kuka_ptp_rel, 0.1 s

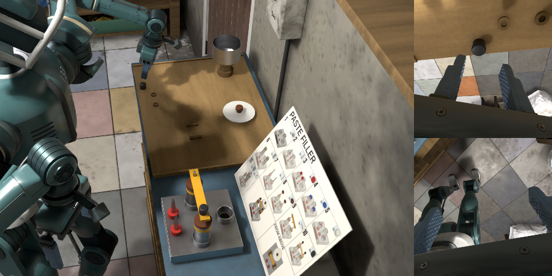R joints 118 70 -84 125 -62 110 -119, 310 -279 389, 0 0 -100, 0 -100 0, 110. L joints 93 127 -115 107 80 -82 -9, 95 583 93, -21 -4 -98, 14 -99 1, 44. Torso joints 488. Base. Camera 695 -754 1227, -19 68 -71, 95 30 3

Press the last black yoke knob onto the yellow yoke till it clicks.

L: PTP_REL {A1 -0.02, A2 0.00, A3 -0.11, A4 -0.15, A5 0.00, A6 0.15, A7 -0.13}
